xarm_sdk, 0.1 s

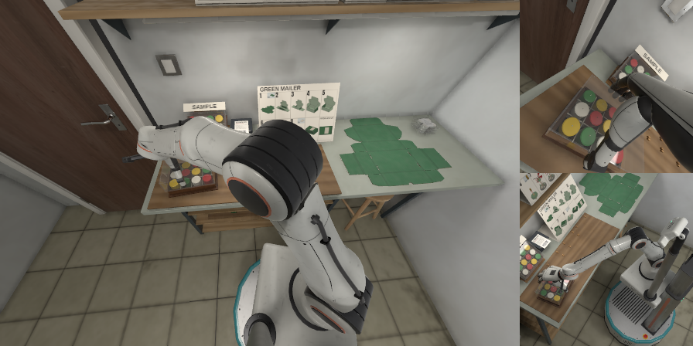R 423 581 94, -2 -4 -100, 92 39 -3, 136, tips 23 -28 167, 29 157 172, 6 151 176, -18 150 173, -40 147 146. Camera 14 172 697, 58 10 -81, 18 -98 0
arm.set_servo_cartesian([422.7, 580.7, 94.1, -178.3, 1.7, 113.1])
arm.set_gripper_position(850)
arm.move_thumb(23.3, -28.3, 167.1)
arm.move_index(29.2, 156.7, 172.4)
arm.move_middle(6.0, 151.2, 176.4)
arm.move_ring(-18.1, 149.9, 173.0)
arm.move_little(-39.8, 147.1, 145.6)

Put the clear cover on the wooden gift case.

arm.set_servo_cartesian([421.2, 578.9, 89.9, -179.8, 0.6, 113.1])
arm.move_thumb(18.8, -23.4, 168.1)
arm.move_index(29.3, 144.1, 176.8)
arm.move_middle(5.8, 148.2, 176.4)
arm.move_ring(-17.9, 143.3, 174.6)
arm.move_little(-39.2, 144.6, 146.6)
